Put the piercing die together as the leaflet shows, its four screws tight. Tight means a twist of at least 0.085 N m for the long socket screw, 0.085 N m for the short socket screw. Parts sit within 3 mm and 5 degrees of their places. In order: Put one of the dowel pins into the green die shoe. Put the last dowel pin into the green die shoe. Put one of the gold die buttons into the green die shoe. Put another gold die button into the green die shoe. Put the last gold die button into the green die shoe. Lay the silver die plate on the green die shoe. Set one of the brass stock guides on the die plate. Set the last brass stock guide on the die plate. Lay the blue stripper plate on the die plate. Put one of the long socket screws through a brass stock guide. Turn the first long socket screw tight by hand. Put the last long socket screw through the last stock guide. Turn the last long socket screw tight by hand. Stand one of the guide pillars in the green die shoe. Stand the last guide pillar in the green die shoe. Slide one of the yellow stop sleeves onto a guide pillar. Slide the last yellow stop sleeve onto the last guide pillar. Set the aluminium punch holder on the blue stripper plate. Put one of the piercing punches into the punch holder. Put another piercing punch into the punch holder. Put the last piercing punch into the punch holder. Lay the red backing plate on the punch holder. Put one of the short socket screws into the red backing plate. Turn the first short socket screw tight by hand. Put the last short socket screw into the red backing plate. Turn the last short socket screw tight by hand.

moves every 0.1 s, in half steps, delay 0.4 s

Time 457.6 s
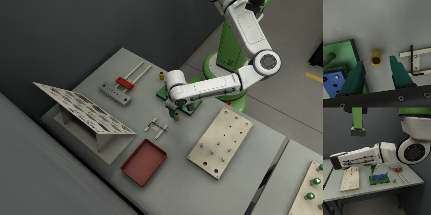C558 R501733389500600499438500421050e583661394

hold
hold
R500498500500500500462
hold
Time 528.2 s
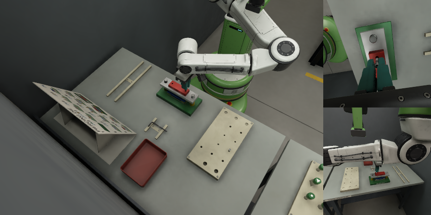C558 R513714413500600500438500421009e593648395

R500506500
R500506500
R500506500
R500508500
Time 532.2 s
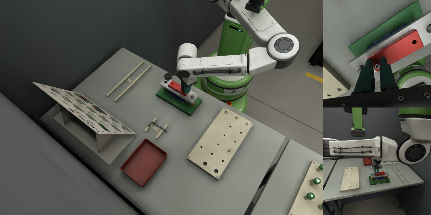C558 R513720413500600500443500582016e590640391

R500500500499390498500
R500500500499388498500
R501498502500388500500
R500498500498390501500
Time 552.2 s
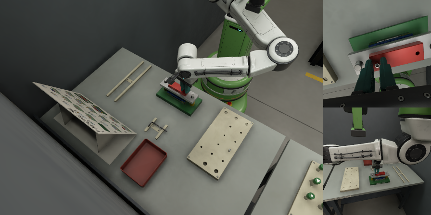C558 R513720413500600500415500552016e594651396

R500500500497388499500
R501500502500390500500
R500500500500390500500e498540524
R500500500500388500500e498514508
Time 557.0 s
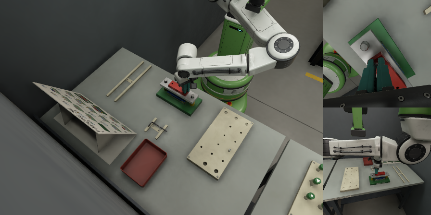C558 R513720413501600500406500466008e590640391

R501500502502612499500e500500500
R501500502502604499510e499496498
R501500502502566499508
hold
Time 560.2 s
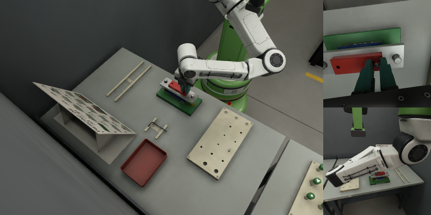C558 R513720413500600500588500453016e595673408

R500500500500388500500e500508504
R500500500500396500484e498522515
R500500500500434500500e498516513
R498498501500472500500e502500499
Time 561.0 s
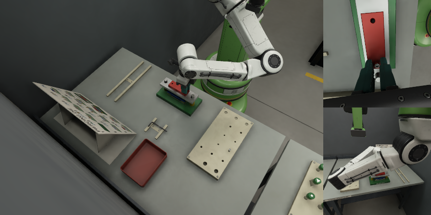C558 R513720413500600500551500586016e594676410

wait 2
R500500500498546501500
R500500500500592500500e509446464
R500500500500610500500
R500500500500612500500
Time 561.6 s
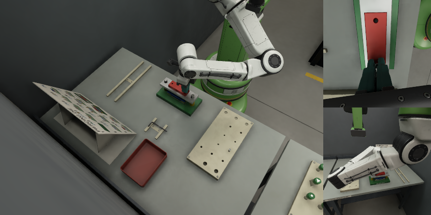C558 R513720413501600500548499588008e594675410

R500500500500614500500e496434463
R500500500500612500500
R500500500500612500500
R500500500500612500500e486440469
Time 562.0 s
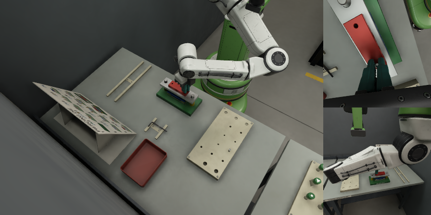C558 R513720413500600500591500542008e595664402

R500500500500612500500
R500500500500612500500
R500500500500612500500
R500500500500612500500e487474489
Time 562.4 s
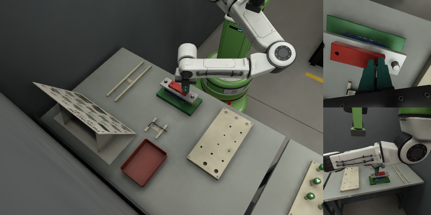C558 R513720413500600500596500470008e594654397

R498500501500612500500e494488494
R498500501500610500500e499500498
R498500501500612500500e500504500
R498500501500612500500e499500498
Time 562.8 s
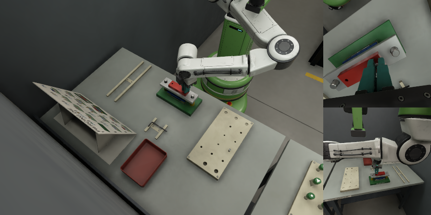C558 R513720413500600500533500405008e590641391

R498500501501612502500e504504502
R498500501501612502500e501502502
R498500501501612502500e501502502
R498500501500612500500e504508502
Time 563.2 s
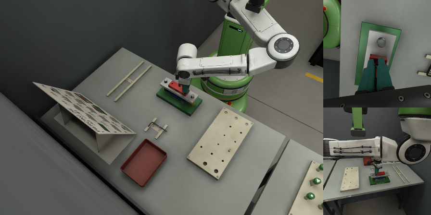C558 R513720413501600500452500412008e590640391

R498500501500612500500e502500499
R498500501501612502500e501502502
R500500500501612502500e497492499
R501500502500610500500e500500500
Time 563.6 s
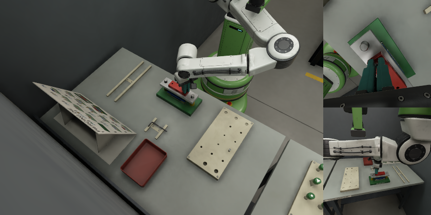C558 R513720413500600500406500466008e590640391

R501500502500610500500e500498500
R500500500500604500510e501504502
R500500500500566500508
R500500500500524500500
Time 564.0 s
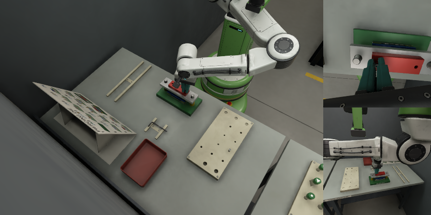C558 R513720413500600500412500547008e590640391

hold
hold
hold
R501500502500492500500
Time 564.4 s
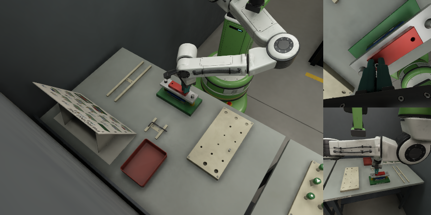C558 R513720413500600500461500592008e590640391

R501500502500454500500
R500498500500414500500e517548520
R500498500500394500500
R500500500500388500500
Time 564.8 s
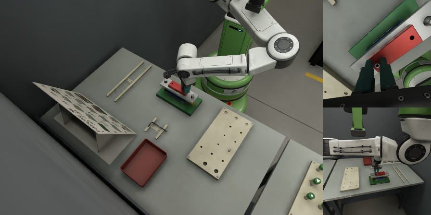C558 R513721413500600500462500593016e590640391

R500500500500388500500
R500500500500388500500
R500500500500390500500
R500500500499390498500
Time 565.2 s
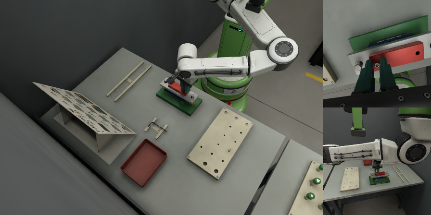C558 R513720413500600500421500561016e593648394

R500500500499388498500
R498500501500388500500
R500500500500388500500e497542525
R501500502499390498500e496516509
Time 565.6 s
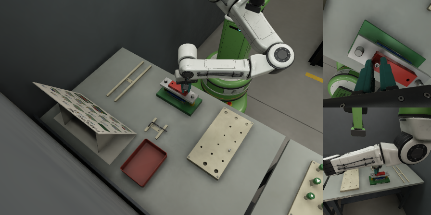C558 R513721413500600500401500483016e595660401

R500498500499390498500e497506502
R498500501500388500500e499504503
R500500500500388500500e500500500
R500500500500388500500e501498497
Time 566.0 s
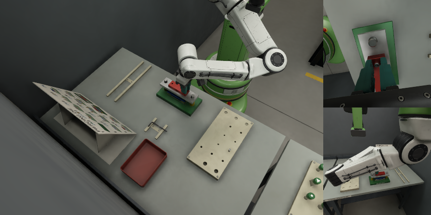C558 R513721413500600500455500411016e595672408

R500500500500388500500e500502500
R500498500500390500500e499506503
R501498502500390500500e500500500
R501500502500388500500e500498500
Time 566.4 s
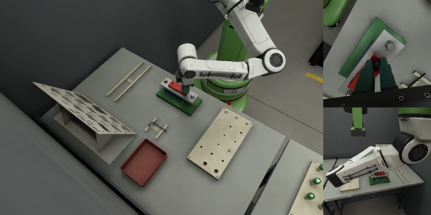C558 R513721413500600500526500403016e595673408

R500500500500388500500e499502503
R500500500500388500500e499506505
R500500500500388500500e500502500
R500500500500388500500e499498498
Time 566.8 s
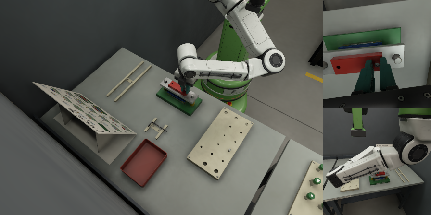C558 R513720413500600500588500453016e595673408

R500498500500390500500e498512508
R500498500500396500484e496532524
R500500500500432500500e497524518
R500500500500472500500e500500500
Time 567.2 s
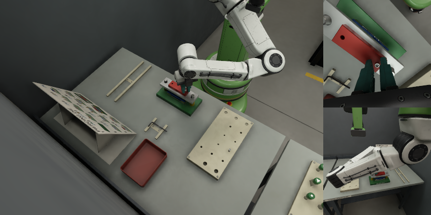C558 R513721413500600500594500534016e595674409

hold
hold
hold
hold
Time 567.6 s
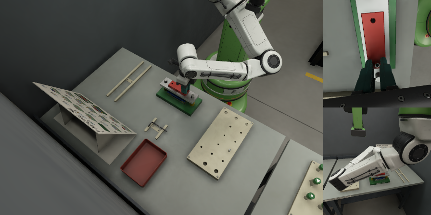C558 R513720413500600500549500587016e594677411

hold
hold
R500500500500546500500
R500500500500592500500e506446464
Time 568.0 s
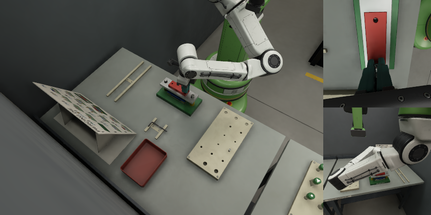C558 R513720413500600500548500588008e595677411

R500500500500610500500
R500500500500612500500
R500500500500612500500e495436461
R500500500500612500500
R500500500500612500500
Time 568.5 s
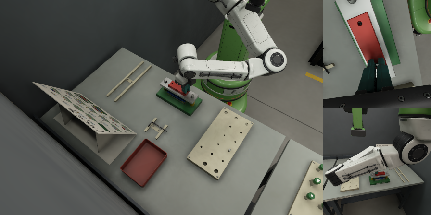C558 R513720413500600500581500559008e595671407

R500500500500612500500e489440469
R500500500500612500500
R500500500500612500500
R500500500500610500500e481446476
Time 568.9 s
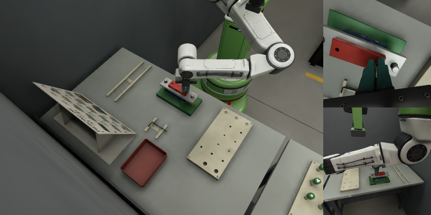C558 R513721413500600500598500480008e595658399

R500500500500610500500e486464485
R500500500500612500500e495480491
R500500500500612500500e500502500
R500500500500612500500e500502500
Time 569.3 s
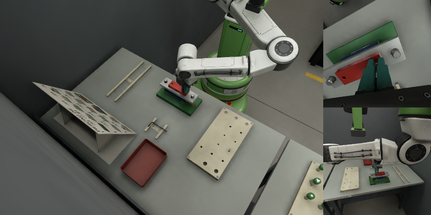C558 R513721413500600500543500409008e591643392

R500500500500612500500e500502500
R500500500500612500500e503502501
R500500500500476500500e500500500
hold
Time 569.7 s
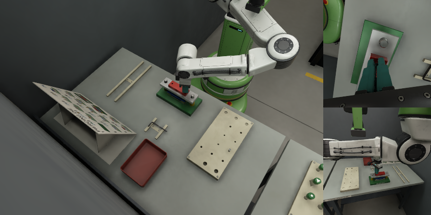C558 R513721413500600500472500404008e590641391

hold
hold
hold
R500500500500518500500
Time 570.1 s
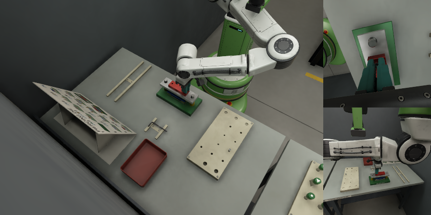C558 R513721413500600500444500417008e590641391

R500500500500536500500e503502501
R500500500500544500500e506514506
R498500501500542500500
R500500500500538500500
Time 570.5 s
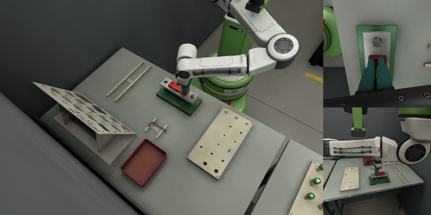C558 R513721413501600500449501414008e590640391

R500500500500534500500
R500500500500520500500
hold
hold
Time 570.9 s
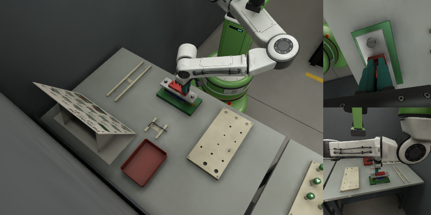C558 R513721413501600500426501433009e590641391

R500500500500500500510
R500500500500500500507
hold
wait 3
R500496500
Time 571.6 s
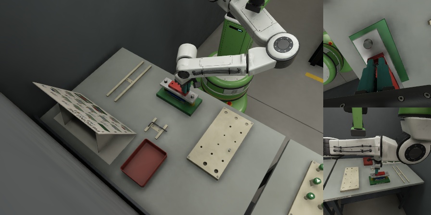C558 R513721413501600500420501440009e589639391

R502484499e511510507
R508474490e526518517
R522476466500496500500e542504524
R537484438500492500512e557494533
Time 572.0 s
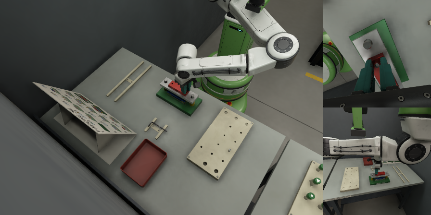C558 R513721413501600500420501440016e589640391

R549492419500492500500e563490539
R556498410500490500500e562504545
R560500406500490500500e556514546
R562500405500490500500e544510539
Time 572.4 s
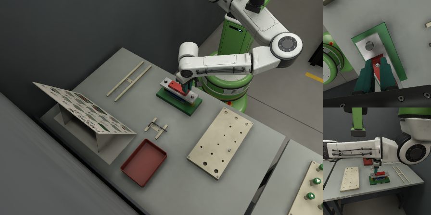C558 R515717409501600500421501439016e594641394

R560498406498490501500e530494526
R559500404498490501500
R559500404500488500500
R560500406499488498500
